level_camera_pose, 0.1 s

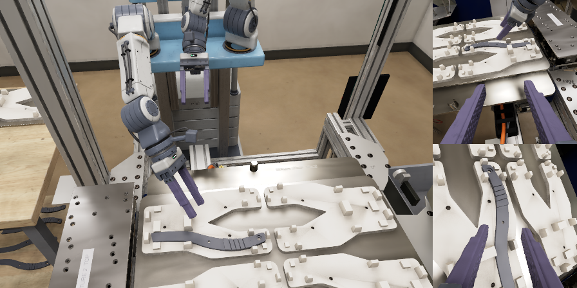R -52 628 423, 47 75 -47, -28 -38 -88, 45. L -63 550 725, 3 50 -87, -100 2 -2, 52. Camera 719, 0 71 71, 100 0 0
R487657356547575453472462412045 L484637431503550413400502498052

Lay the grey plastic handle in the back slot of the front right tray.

R485652361547575453472462412045
